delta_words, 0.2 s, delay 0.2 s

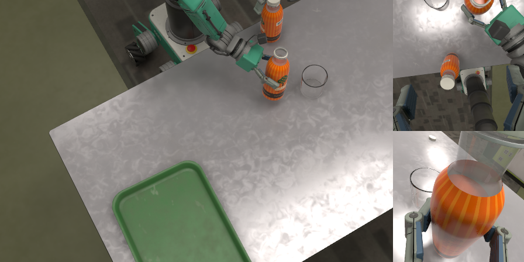R 148 1585 851, 81 42 -41, -38 -17 -91, 64. L 139 1404 998, 0 100 0, -83 0 -55, 116. Camera 2465, -6 92 39, 100 6 0

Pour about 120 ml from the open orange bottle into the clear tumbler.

R right 27 up 1 near 49 tipnear 9 cw 1 tipleft 4 close 9 L right 0 tipaway 0
